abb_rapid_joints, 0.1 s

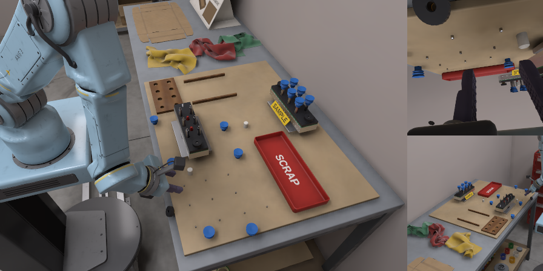R joints 39 45 -13 141 108 60 -15, 396 -227 78, 66 8 -75, -13 99 -1, 45. Torso joints 530. Base. Camera 368 -617 683, 18 66 -73, 96 -27 -2
MoveAbsJ [38.6,44.6,-12.6,140.7,107.6,60.2,-15.0], vmax, fine, tool0;
g_MoveTo 45.3;
Set_torso [530.3];
Set_base [0.0,0.0,0.0];

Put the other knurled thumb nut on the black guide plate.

MoveAbsJ [48.4,51.5,-10.3,141.3,104.2,76.6,-28.4], vmax, fine, tool0;
Set_base [0.0,-0.1,0.0];
